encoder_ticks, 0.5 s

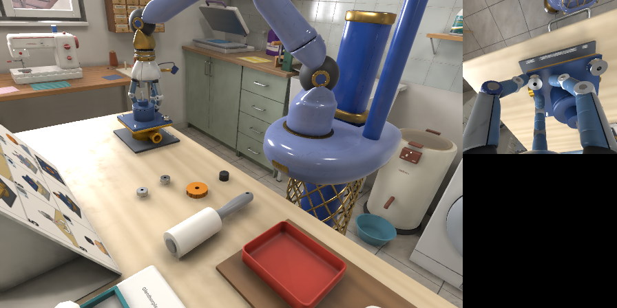R joints 51 37 4 86 -3 57 -90, 408 -391 89, 0 0 -100, 72 69 0, 37, tips 0 -29 147, 22 13 147, -22 13 147. Torso joints 558. Base. Camera 801 448 410, -60 -64 -48, -75 65 6
2630,2471,2097,3023,2011,2700,1029,37,0,-29,147,22,13,147,-22,13,147,558,0,0,2048

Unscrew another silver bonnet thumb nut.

2644,2465,2098,3031,2013,2696,1014,33,0,-21,145,23,13,147,-22,13,147,558,0,0,2048
